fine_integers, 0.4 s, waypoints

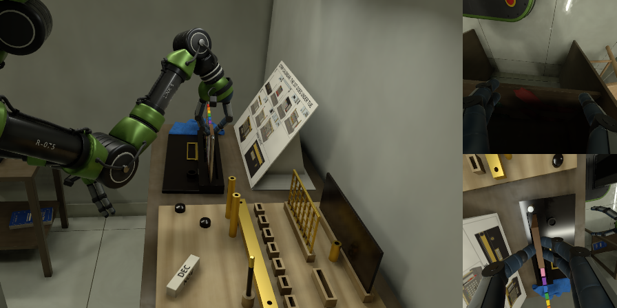R 527 210 965, -5 5 -100, -99 10 6, 5, tips 0 -13 145, 12 8 146, -12 9 146. L 232 296 682, 48 0 -88, 0 100 -1, 126, tips 0 72 146, 12 -71 147, -12 -71 147. Base. Camera 410 -759 1423, 16 86 -48, 99 -14 7
52722,20987,96491,21023,-23274,-1173,492,0,-1335,14497,1151,793,14632,-1152,942,14625,23173,29569,68168,-78,26422,-61,12563,0,7190,14555,1152,-7095,14673,-1152,-7071,14652,0,0,0

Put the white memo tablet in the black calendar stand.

52646,20940,95884,20969,-23406,-1243,0,0,-191,14062,1151,-373,14132,-1151,-36,14196,23181,29562,68161,-73,26423,-48,12539,0,7180,14507,1152,-7026,14685,-1152,-7051,14704,2,-16,-1
